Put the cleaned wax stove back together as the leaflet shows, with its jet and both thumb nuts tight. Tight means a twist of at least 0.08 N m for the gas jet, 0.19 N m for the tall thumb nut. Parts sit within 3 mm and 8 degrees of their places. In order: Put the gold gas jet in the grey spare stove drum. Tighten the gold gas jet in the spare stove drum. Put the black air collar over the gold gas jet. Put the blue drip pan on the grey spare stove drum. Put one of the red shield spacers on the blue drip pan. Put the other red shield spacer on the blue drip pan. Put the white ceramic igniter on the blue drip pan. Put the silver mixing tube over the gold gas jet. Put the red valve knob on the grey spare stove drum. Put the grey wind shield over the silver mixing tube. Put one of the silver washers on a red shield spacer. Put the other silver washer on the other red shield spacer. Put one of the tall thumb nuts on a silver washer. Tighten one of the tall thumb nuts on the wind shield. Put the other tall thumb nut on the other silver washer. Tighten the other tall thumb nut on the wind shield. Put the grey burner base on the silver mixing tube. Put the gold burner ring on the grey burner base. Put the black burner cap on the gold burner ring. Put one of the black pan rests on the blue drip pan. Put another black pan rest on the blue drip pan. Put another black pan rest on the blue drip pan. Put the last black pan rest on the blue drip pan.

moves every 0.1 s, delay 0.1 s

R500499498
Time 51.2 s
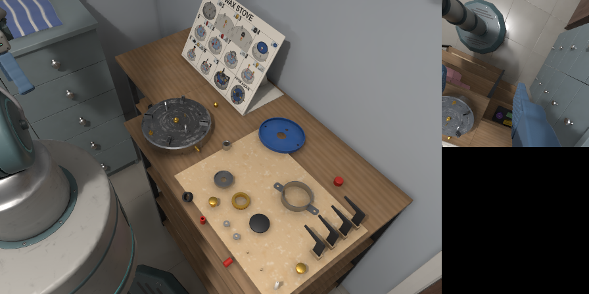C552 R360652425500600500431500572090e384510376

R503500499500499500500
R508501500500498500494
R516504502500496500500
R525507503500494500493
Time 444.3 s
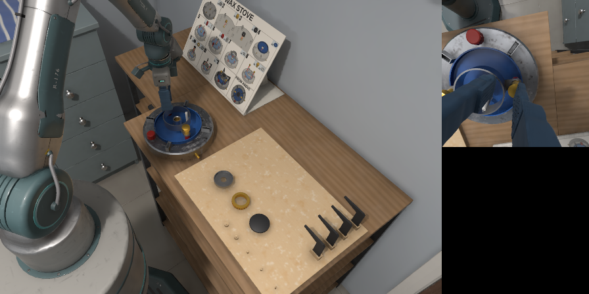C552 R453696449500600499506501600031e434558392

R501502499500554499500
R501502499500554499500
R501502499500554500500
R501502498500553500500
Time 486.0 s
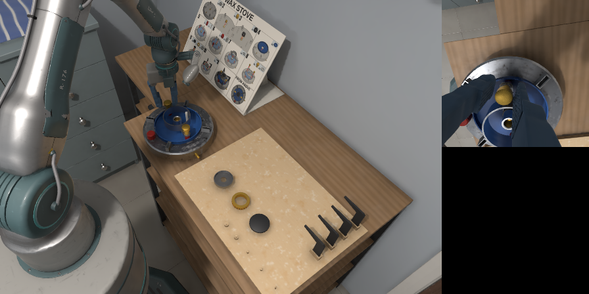C552 R456702452500600500597500523032e437563396

R498499500500484500500
R498499499501484500500
R498499499501484500500
R498498500500484500500
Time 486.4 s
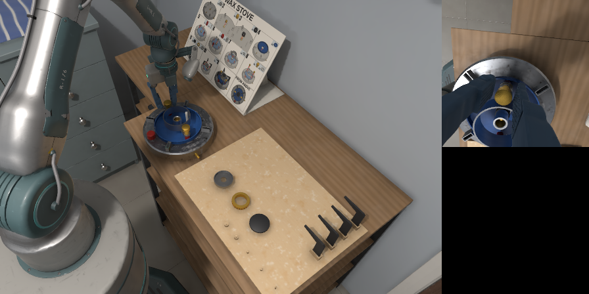C552 R456702453500600500589500546032e436563396

R499498500500484500500
R499499500500484500500
R498499499500485500500
R497499498500490500500
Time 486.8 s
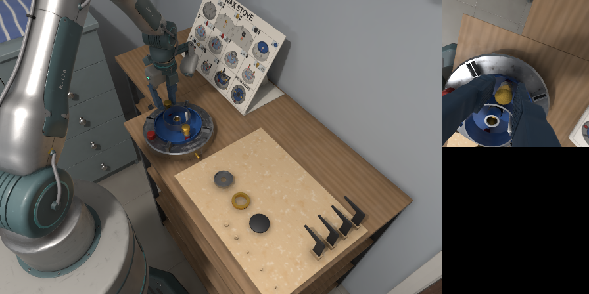C552 R455702453500600500575500566032e436563396

hold
R499499498
hold
R500498499501500500495
R500498499
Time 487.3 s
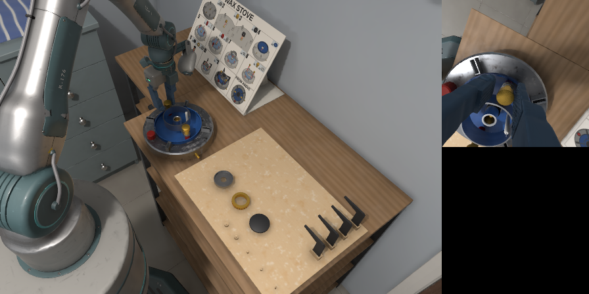C552 R454702453500600500571500571032e435563396

hold
R500499498500501500505
R500499498500501500495
hold
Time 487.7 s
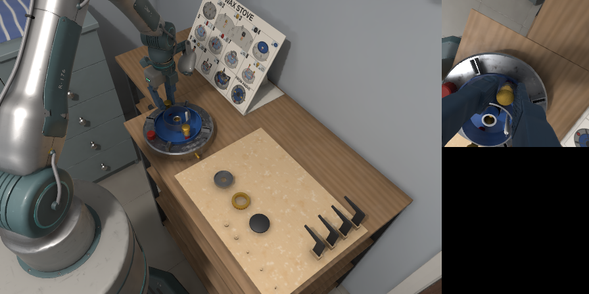C552 R454702453500600500571500570025e435563396

hold
hold
R500498499500500500490
R500498499500500500490
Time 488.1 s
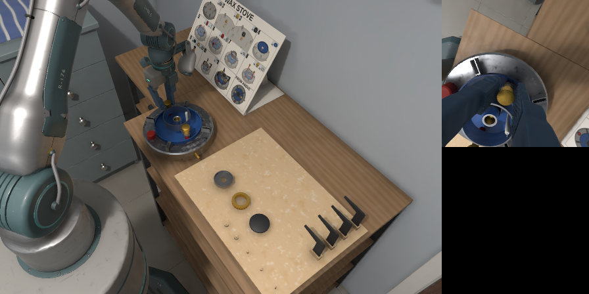C552 R454702453500600500571500570024e435563396

R500498499500500500490
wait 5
R500498499500502501500
R501498499500505501500
R501498499500507500500
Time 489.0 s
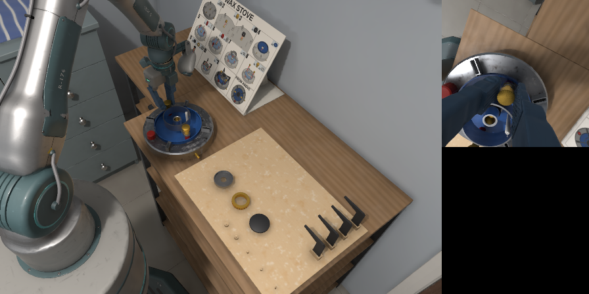C552 R454702453500600500572500569024e436563396

R501498499500508500500
R501498499500509500500
R501498498500509500500
R501498498500508500500
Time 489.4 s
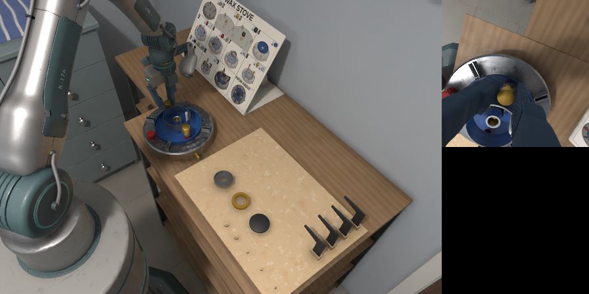C552 R455702453500600500580500560024e436563396

R501498498500507500500
hold
hold
R500498499500503500500
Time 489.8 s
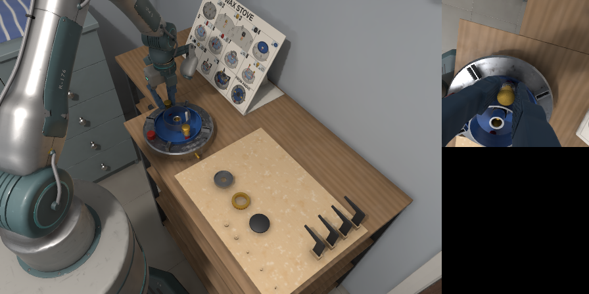C552 R455702452500600500584500554024e436563396

R501498499500506500500
R501498499500507500500
R501498499500508500500
R501498498500509500500
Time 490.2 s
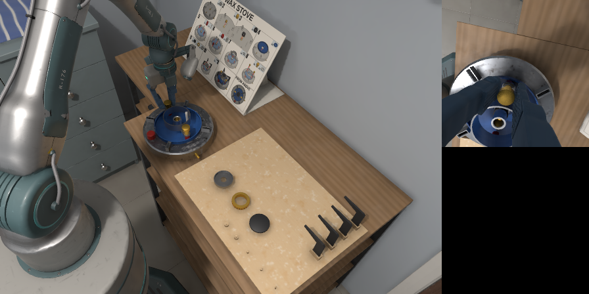C552 R455702452500600500588500548024e436563396

R501498498500509500500
R501498499500508500500
R501498499500506500500
R501498499500504500500
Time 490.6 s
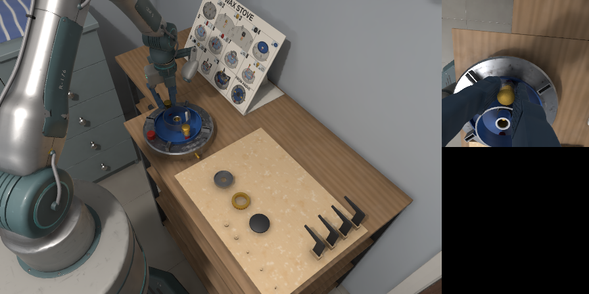C552 R455702452500600500593500538024e436563395

hold
hold
R500499500
R500501500
R500502500
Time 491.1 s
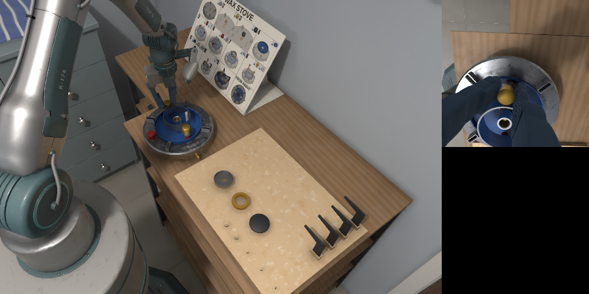C552 R455702452500600500594500535023e436563396

R500504500
hold
hold
R500506500
R500508500
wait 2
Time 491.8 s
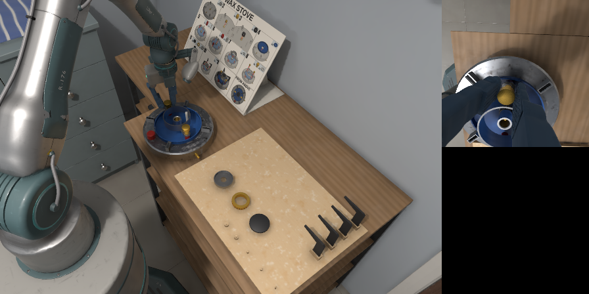C552 R455702452499600499594501535023e437563396

R500505500
R500502501
R501500501
R501498500501500499514
R501498500501500499508
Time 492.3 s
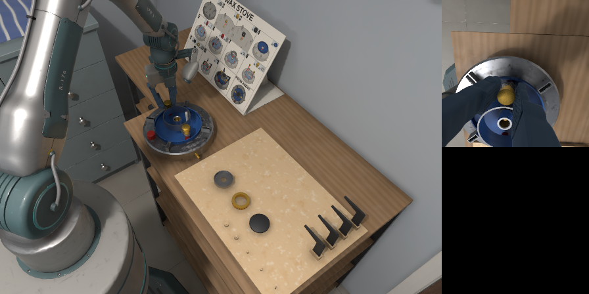C552 R455702452499600499594501535023e436563396

hold
hold
R499498498
hold
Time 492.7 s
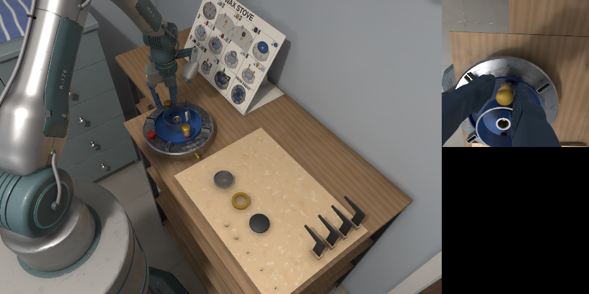C552 R456702452500600500594500535032e436563395

hold
R501498499
R502496500
R501494500
R500491499
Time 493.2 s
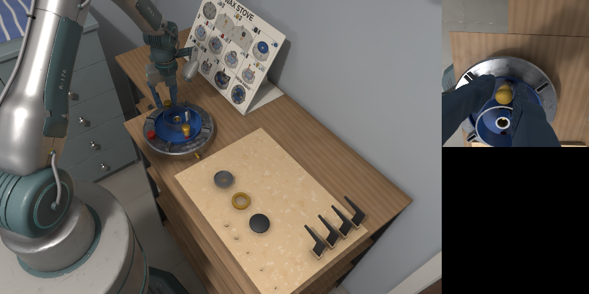C552 R456701453500600500594500535032e436562395

R499484498
R499480498
R499486499
hold
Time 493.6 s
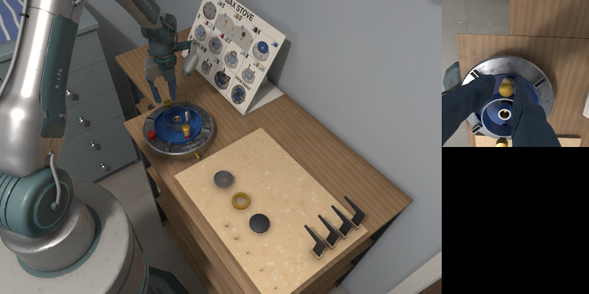C552 R456694452500600500594500535032e435559392

R500499499
hold
R500497498
R501490497
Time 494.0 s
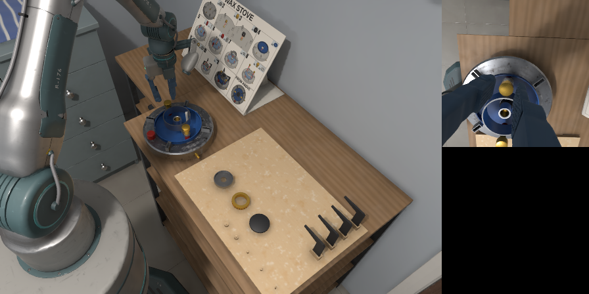C552 R456694453500600500594500535032e435559392

R503483494500500500535
R507483484
R512489473501501499500
R518495464501501498500
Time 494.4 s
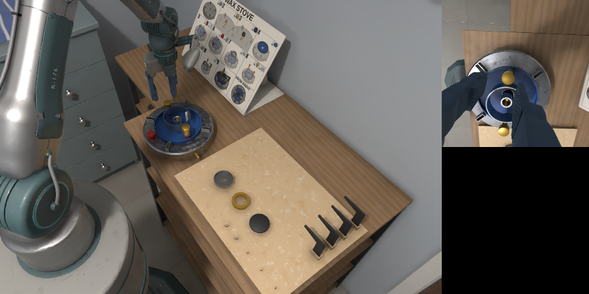C552 R459689446501600501594499535068e436553386

R523499459501501497500
R527501459501501496500
R530502462500501496500
R532504463500501497500
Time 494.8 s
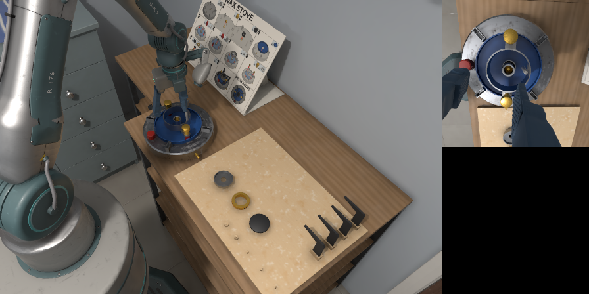C552 R470689430505600502594494534067e440549378

R533505464501501497500
R533504463501501496500
R532504463501500496500
R531508464500500496500
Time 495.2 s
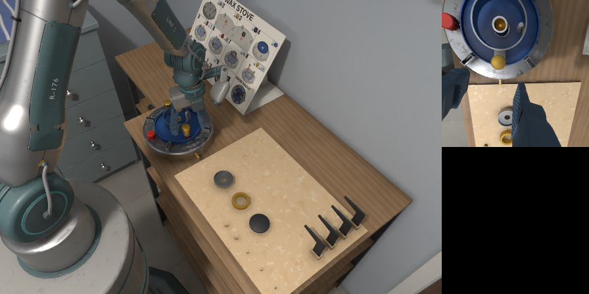C552 R485692415510599504594490532067e448547371

R531512465500501497500
R530517466500501498500
R529520467
R528521469
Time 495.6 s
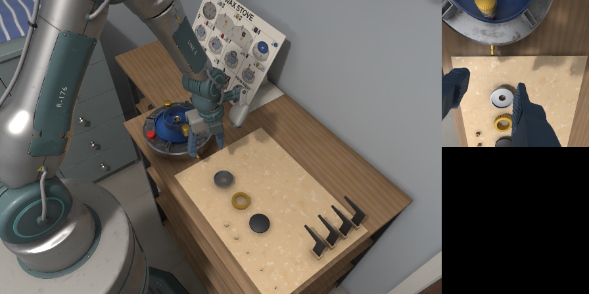C552 R498699400512599504594487532067e458550367

R526521472
R519519479
R511517487
R505517494
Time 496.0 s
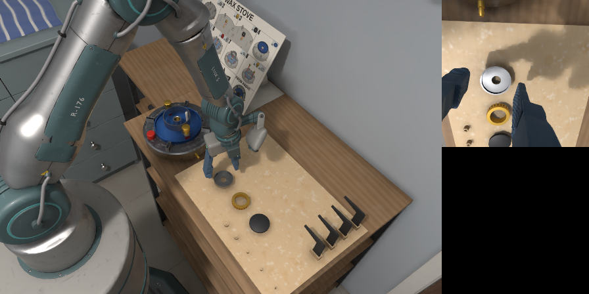C552 R506708391512599504594487532067e468556365

R501516498
R499511500
R498506500
R499502500
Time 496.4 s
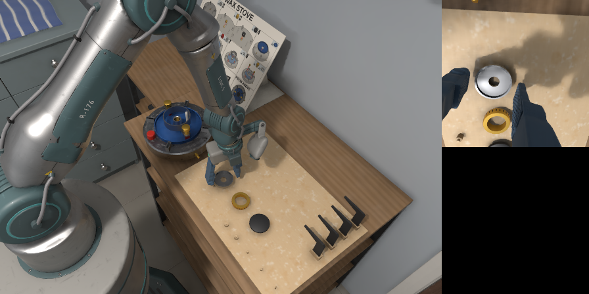C552 R507714390512599504594487532067e471560367

hold
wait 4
R498499500
hold
hold
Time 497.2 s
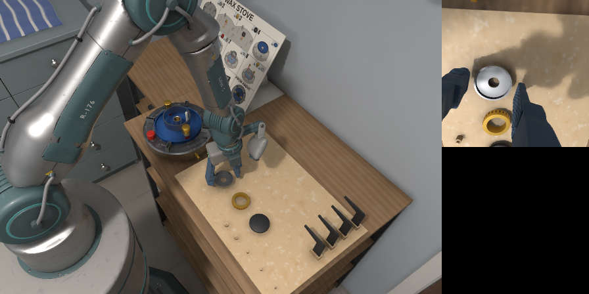C552 R507714391512599504594487532067e472561368

R499499500
hold
R499500500
R499501499
R498502499
R497504498
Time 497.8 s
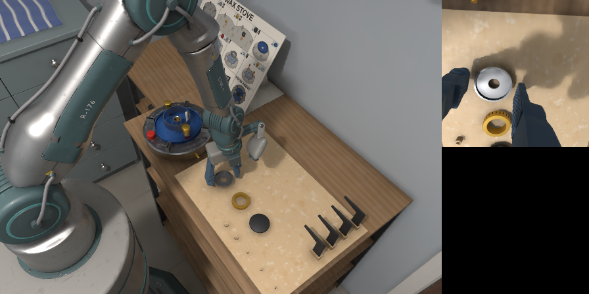C552 R506714391512599504594487532067e472561368

R497505498
R498504499500499499500
R498502499
hold
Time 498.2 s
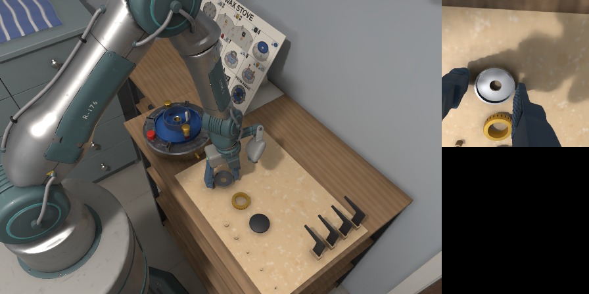C552 R506717390513599504594486533067e473563369

hold
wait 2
R498500500500500500493
hold
R498499499
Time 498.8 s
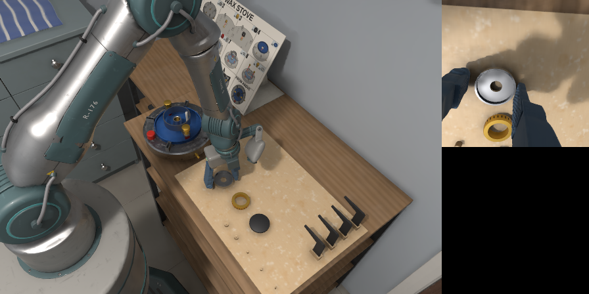C552 R505717390513599504594486533067e473563369

hold
hold
R499499500500500500496
hold
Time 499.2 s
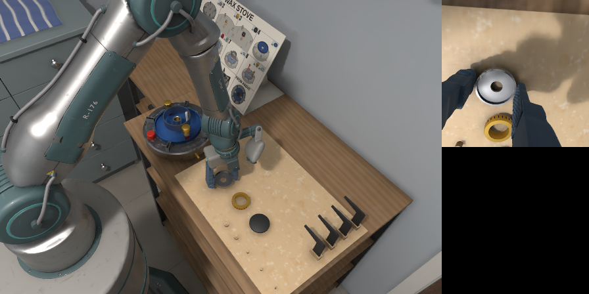C552 R505717390513599504594486533057e473563369

hold
hold
R499499499500500500495
hold
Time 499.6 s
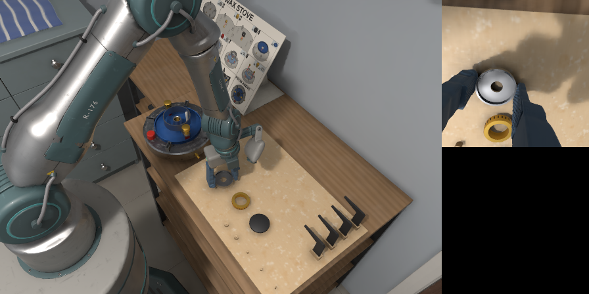C552 R505717390513599504594487533057e473563369

hold
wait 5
R498498499
R498495500
R497490501
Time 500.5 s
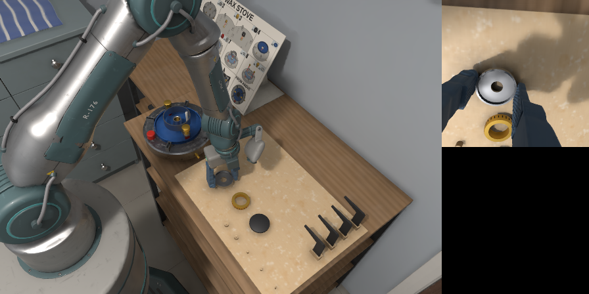C552 R505716390513599504594487533056e472562369

R496484503
R492475508
R488468514500501500500
R483466521
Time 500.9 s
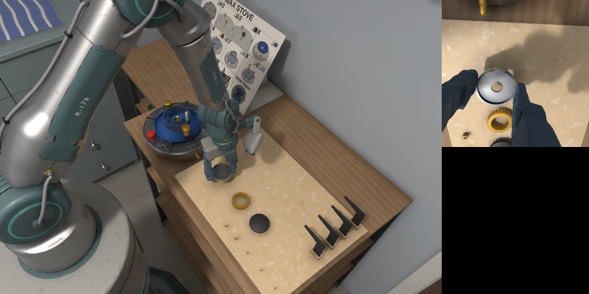C552 R502706394513599504594486532056e465555367

R479468525499500501500
R475474530
R473481533
R472484535
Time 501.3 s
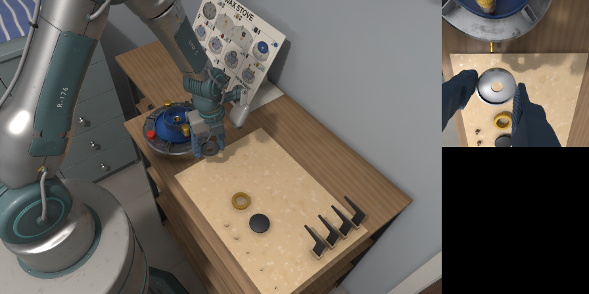C552 R492695406513599503594487532056e453549369

R472483535
R472486535
R472490536
R472495537
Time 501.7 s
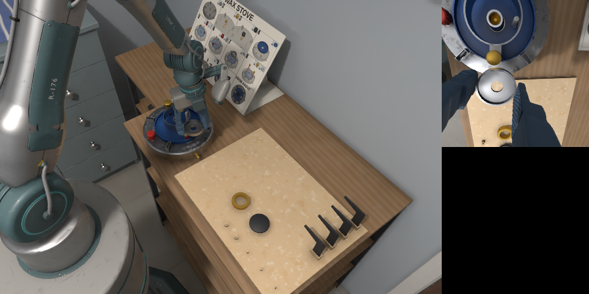C552 R480690422513599503594487532056e443547374

R471499536
R475504532
R481506526
R488508516
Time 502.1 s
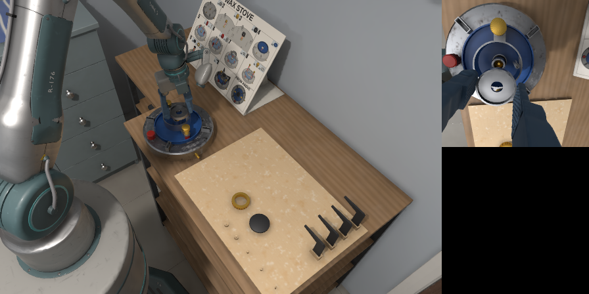C552 R470691436513599503594487532056e438551382

R494509507
R498510501
R499510499501500500500
R500507499
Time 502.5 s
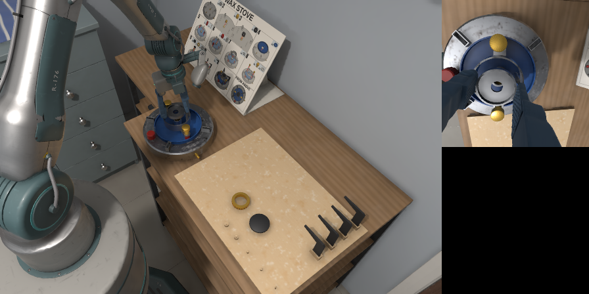C552 R468696439512599503594487532056e438554386

R500503499
R500500499
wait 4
R501499498
hold
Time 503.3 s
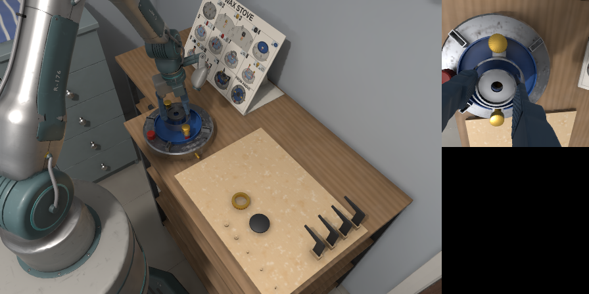C552 R468697439512599504594487532056e439555386

hold
R500498498
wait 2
R500499499
R500500499
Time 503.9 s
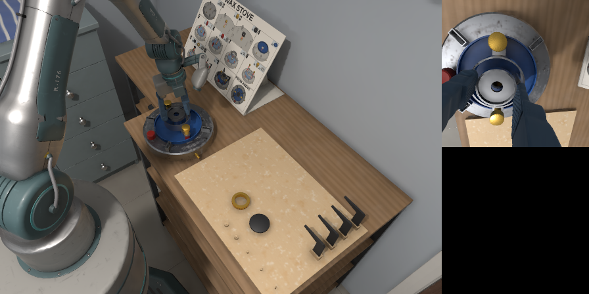C552 R468697438512599504594487532056e439555386

R500500498
R500500498
R500499498
hold
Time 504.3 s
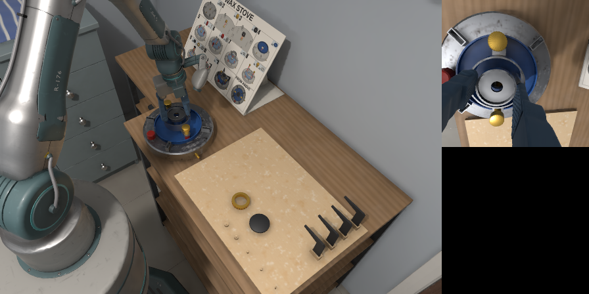C552 R468698438512599504594487532056e439555387

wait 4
R501498499
R501498500
hold
hold
hold
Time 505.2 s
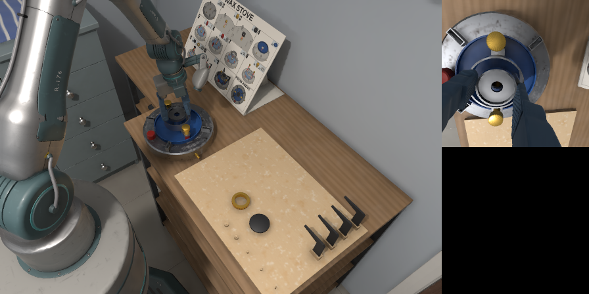C552 R469698438512599504594487532056e439555387

R500497499
R500495500
hold
R499499498
R499501497
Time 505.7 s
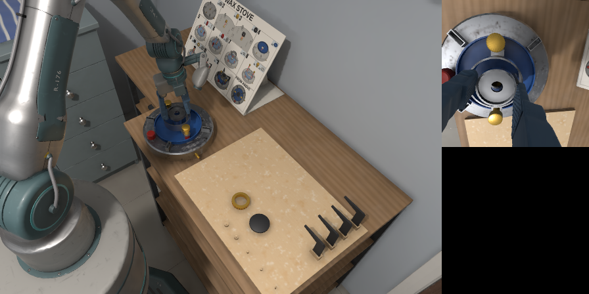C552 R469697439512599504594487532056e439555386

R499501497
R500500497
R500499498
hold
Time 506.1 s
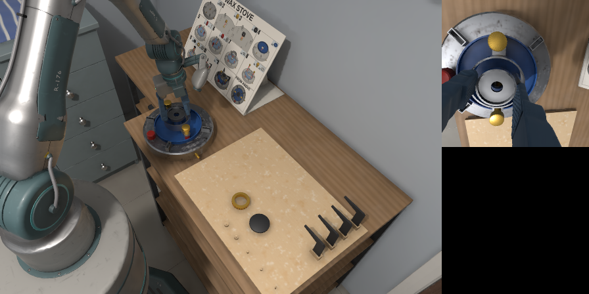C552 R469698438512599503594487532056e439555386

hold
R500499499500502500500
R500499499500503500500
R500498499501502500500
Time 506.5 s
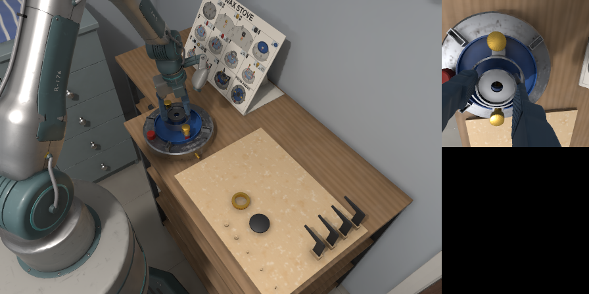C552 R469698438513599503595487530056e439555387

hold
hold
hold
R500499499500500500508
hold
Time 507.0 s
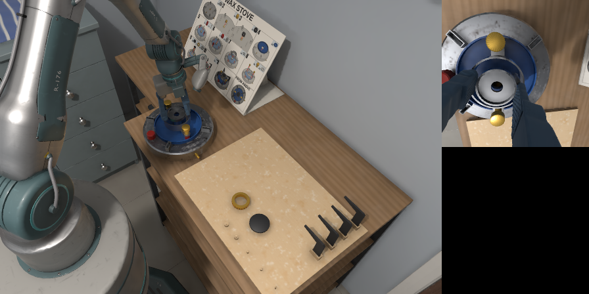C552 R469698438513599504595487529056e439555386

hold
hold
R500499498500500500514
R500499498500500500503
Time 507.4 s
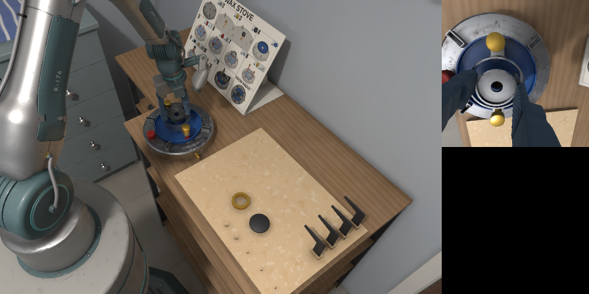C552 R469698438513599504595487529071e439555386

hold
hold
hold
hold
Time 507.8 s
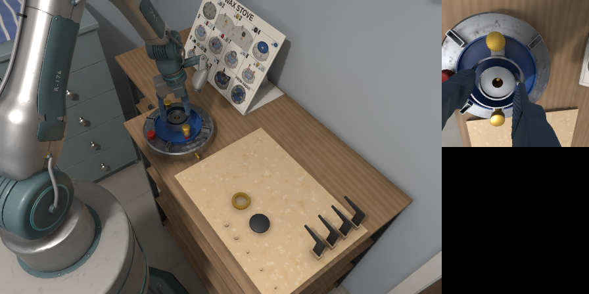C552 R469698438513599504595487529060e439555386

hold
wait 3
R499496499
R499493499
R500489498
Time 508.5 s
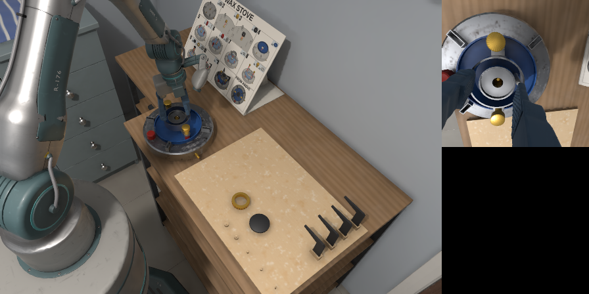C552 R468697438513599504595487529060e439554386

R502487496
R507487489
R514490481
R521494471500499499500
